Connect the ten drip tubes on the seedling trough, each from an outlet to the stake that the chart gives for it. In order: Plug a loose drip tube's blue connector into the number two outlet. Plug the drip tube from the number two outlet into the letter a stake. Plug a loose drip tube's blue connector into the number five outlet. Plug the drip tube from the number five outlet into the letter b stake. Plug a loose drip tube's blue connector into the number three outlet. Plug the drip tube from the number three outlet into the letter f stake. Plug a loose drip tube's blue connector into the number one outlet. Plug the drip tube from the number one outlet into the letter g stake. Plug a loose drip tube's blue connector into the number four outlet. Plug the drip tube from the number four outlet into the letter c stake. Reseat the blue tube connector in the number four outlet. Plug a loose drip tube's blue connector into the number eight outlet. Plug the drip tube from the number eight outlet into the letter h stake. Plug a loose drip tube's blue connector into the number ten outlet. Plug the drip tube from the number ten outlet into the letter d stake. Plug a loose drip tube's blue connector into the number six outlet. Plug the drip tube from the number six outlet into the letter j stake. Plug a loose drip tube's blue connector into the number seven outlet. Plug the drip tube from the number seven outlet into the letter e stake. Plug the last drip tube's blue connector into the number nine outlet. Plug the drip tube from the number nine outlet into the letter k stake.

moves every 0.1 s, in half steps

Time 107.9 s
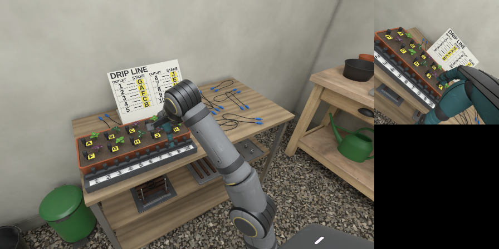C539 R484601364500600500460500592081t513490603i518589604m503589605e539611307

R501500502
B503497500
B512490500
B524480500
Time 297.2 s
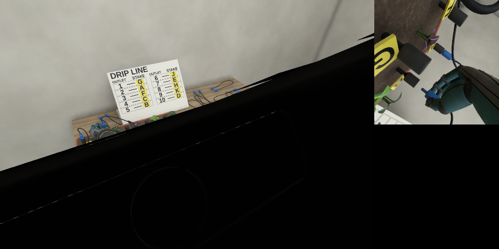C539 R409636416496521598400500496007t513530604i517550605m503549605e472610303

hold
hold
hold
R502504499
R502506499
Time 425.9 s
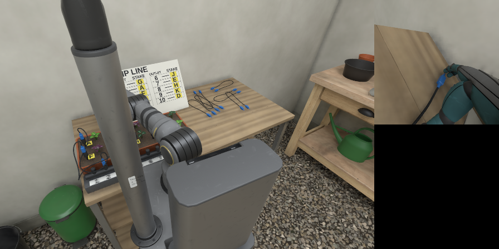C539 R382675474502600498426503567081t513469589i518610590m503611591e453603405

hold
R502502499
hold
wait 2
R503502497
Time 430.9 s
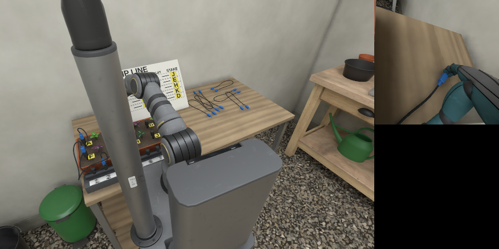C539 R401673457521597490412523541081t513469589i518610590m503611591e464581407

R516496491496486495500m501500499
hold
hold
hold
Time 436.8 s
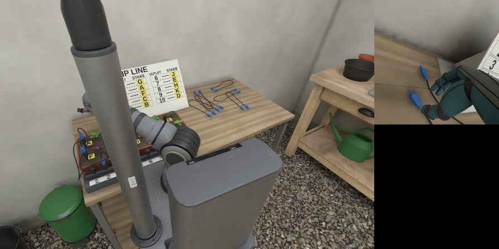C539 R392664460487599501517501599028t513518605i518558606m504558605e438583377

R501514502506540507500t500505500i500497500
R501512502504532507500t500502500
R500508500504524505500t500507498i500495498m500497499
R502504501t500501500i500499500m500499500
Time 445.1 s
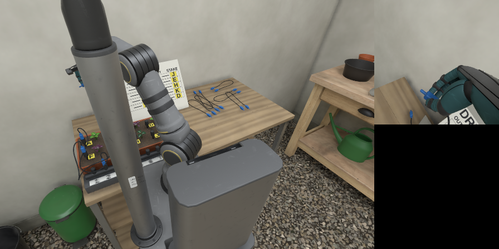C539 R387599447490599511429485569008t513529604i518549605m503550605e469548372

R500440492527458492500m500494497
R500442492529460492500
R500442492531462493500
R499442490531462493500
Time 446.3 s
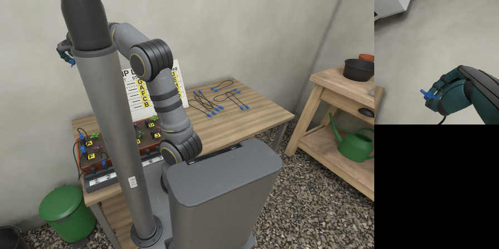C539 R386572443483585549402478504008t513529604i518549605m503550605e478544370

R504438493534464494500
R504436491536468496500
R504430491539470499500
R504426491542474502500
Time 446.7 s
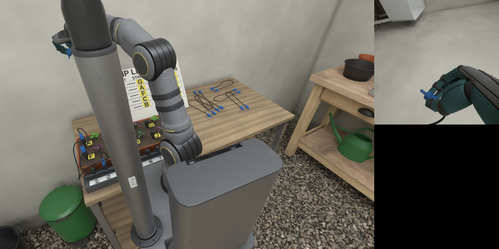C539 R386562442476576561403482483008t513529604i518549605m503550605e480544370

R502424491545476504500
R502422493545480505500
R500422494546480507500
R500420492546482507500
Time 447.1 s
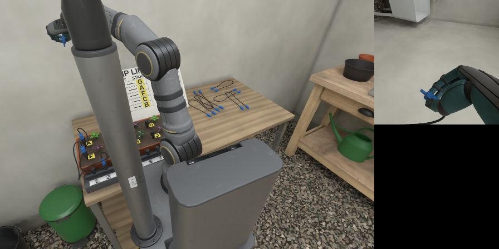C539 R385551441466560573406486468008t513529604i518549605m503550605e483543368

R502420491546482507500
R501420489548482507500
R502418491548482507500
R502408491546482507500
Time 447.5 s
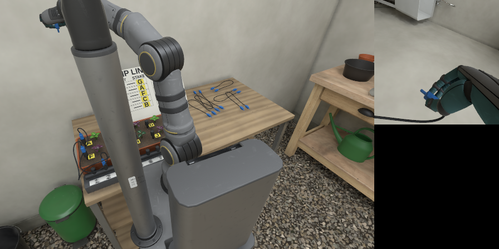C539 R385538440457539581410492457008t513529604i518549605m503550605e485542366

R504396491544484508500
R507384488538488510500
R511380486532492511500
R512386484526494511500
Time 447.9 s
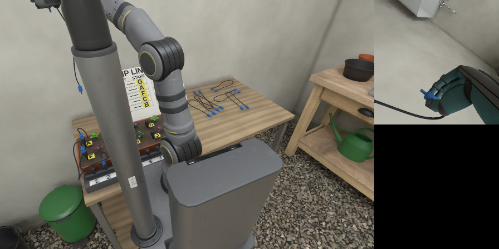C539 R385521438450520584414498449008t513529604i518549605m503550605e485542366

R510398483522496510500
R508416483517496508500
R507434488512498507500
R506458492
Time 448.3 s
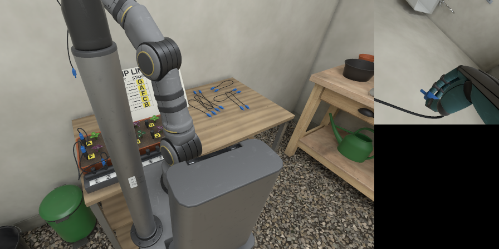C539 R386508436448510585415500447008t513529604i518549605m503550605e483543368

hold
hold
hold
hold
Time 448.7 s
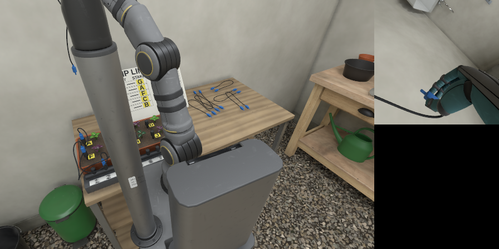C539 R387504435447507585415500447008t513529604i518549605m503550605e482543368

hold
hold
hold
hold
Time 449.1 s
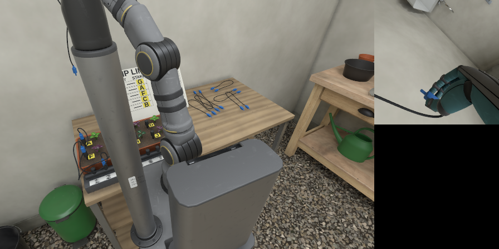C539 R387504435447507585415500447008t513529604i518549605m503550605e483543368

hold
hold
hold
hold
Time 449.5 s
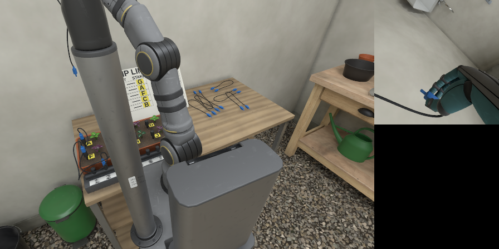C539 R387504435447507585415500447008t513529604i518549605m503550605e483543368

hold
hold
hold
hold
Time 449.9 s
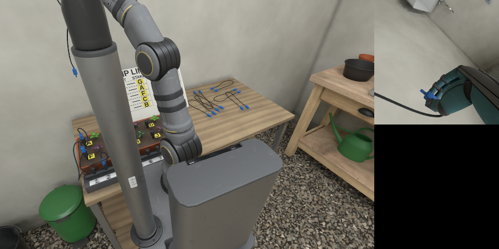C539 R387504435447507585415500447008t513529604i518549605m503550605e483543368

hold
hold
hold
hold
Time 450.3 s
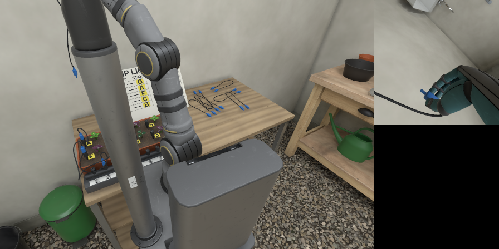C539 R387504435447507585415500447008t513529604i518549605m503550605e483543368

hold
hold
hold
hold
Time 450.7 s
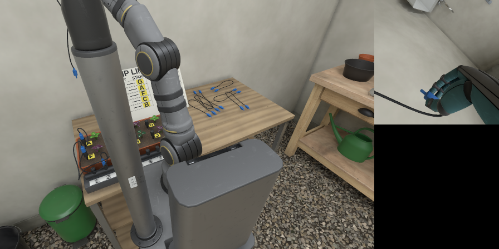C539 R387504435447507585415500447008t513529604i518549605m503550605e483543368

hold
hold
hold
hold
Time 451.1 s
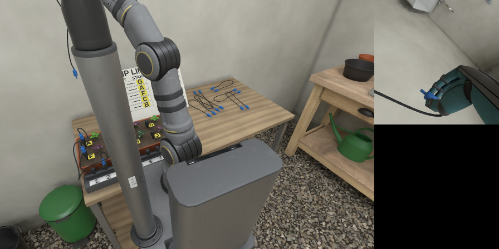C539 R387504435447507585415500447008t513529604i518549605m503550605e483543368

hold
hold
hold
hold
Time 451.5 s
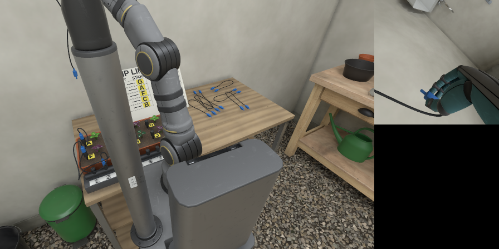C539 R387504435447507585415500447008t513529604i518549605m503550605e483543368

hold
hold
hold
hold
hold
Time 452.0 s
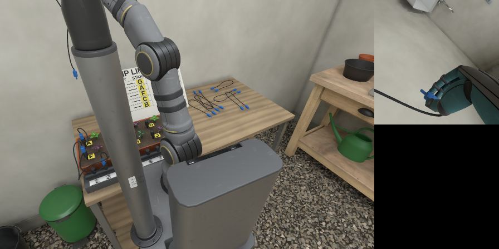C539 R387504435447507585415500447008t513529604i518549605m503550605e483543368

hold
B497500500
B487500500
B472500500
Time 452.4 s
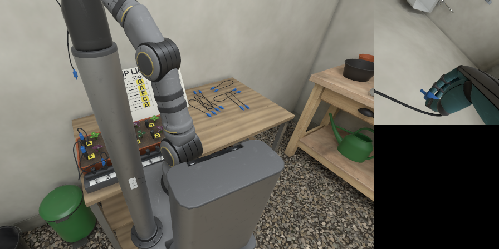C539 R387505433447507585415500447008t513529604i518549605m503550605e483543367

B457500500
B445500500
B438500500
B437500500
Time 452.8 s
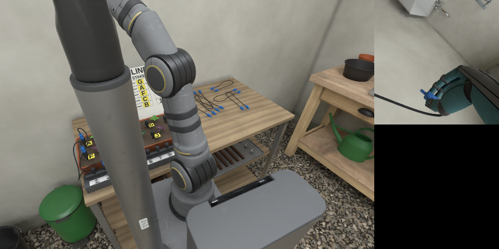C539 R395504415447507585415500447008t513529604i518549605m503550605e491543348

B441500500
B449500500
B460500500
B476500500
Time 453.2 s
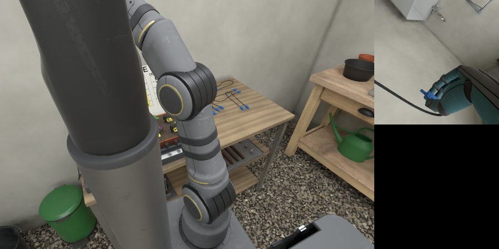C539 R405504394447507585415500447008t513529604i518549605m503550605e500543329

B488501500
B489505500
B478511500
B464518500
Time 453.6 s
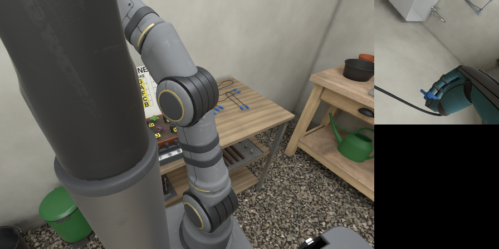C539 R404505389447507585415500447008t513529604i518549605m503550605e500543323

B452523500
B444527500
B441528500
B441528500
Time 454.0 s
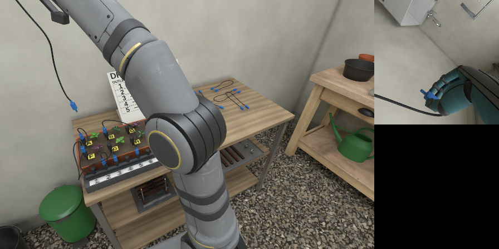C539 R404504363447507585415500447008t513529604i518549605m503550605e500543300

B445526500
B452523500
B463518500
B476512500
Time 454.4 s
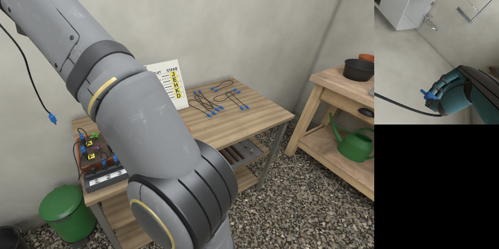C539 R403504343447507585415500447008t513529604i518549605m503550605e499543278

hold
hold
hold
hold
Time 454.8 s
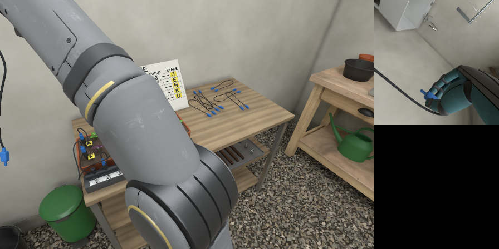C539 R403504343447507585415500447008t513529604i518549605m503550605e499543276

hold
hold
hold
hold
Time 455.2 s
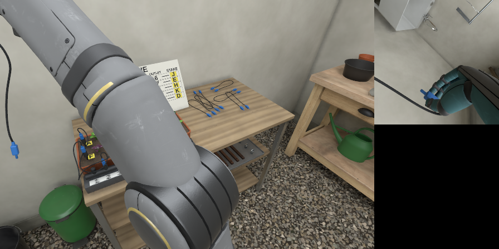C539 R403504342447507585415500447008t513529604i518549605m503550605e499543276

hold
R502502501
R510512499
R520526496498500499500
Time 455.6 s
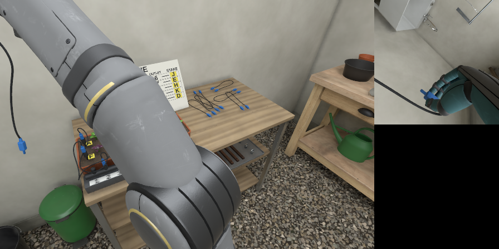C539 R403505342447507585415500447008t513529604i518549605m503550605e499543275

R531544493495500497500
R543560490493500496500
R552578487493500496500
R562590484492500494500
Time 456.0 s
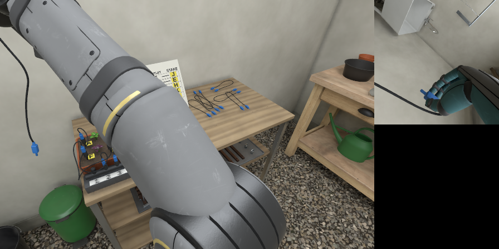C539 R408512340447510584415500447008t513529604i518549605m503550605e506541268

R566600483492500494500
R568604484490500495500
R564606485490500495500
R559608487
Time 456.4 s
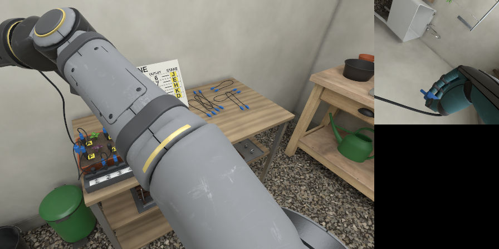C539 R419529337447515584415500447008t513529604i518549605m503550605e515540257

R552612493
R546610499
R535592504498502499500
R524568505
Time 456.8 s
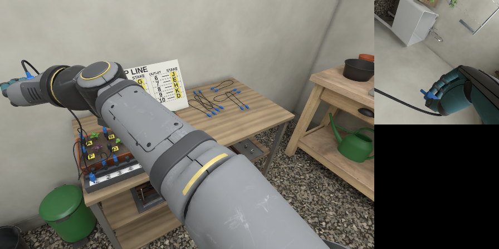C539 R425545336448516584415499447008t513529604i518549605m503550605e521542252

R516548506
R512540505
R510536505
R511530503e525502516
